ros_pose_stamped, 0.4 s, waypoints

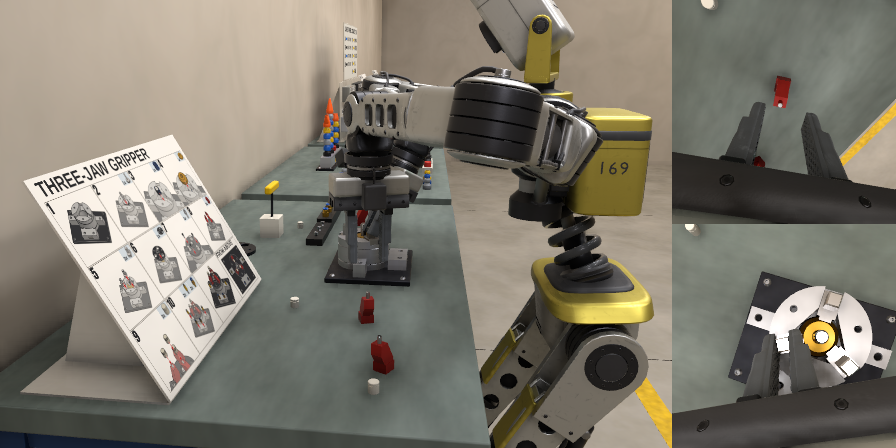R 326 14 947, 40 23 -89, 49 -87 0, 11. L 315 237 970, 0 0 -100, -95 -30 0, 36. Base. Camera 242 1135 1257, 13 -96 -26, -99 -13 0
right_pose: {position: {x: 0.3258, y: 0.0139, z: 0.9475}, orientation: {x: -0.939, y: -0.248, z: -0.231, w: 0.060}}
right_gripper: {position: 0.0109}
left_pose: {position: {x: 0.3153, y: 0.2374, z: 0.9697}, orientation: {x: 0.807, y: -0.591, z: 0.001, w: 0.001}}
left_gripper: {position: 0.0360}
base: {forward: 0.0000, left: 0.0000, turn_left: 0.000}

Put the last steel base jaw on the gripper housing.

right_pose: {position: {x: 0.3254, y: 0.0147, z: 0.9420}, orientation: {x: -0.939, y: -0.248, z: -0.231, w: 0.061}}
right_gripper: {position: 0.0000}
left_pose: {position: {x: 0.3155, y: 0.2372, z: 0.9696}, orientation: {x: 0.807, y: -0.591, z: 0.001, w: 0.001}}
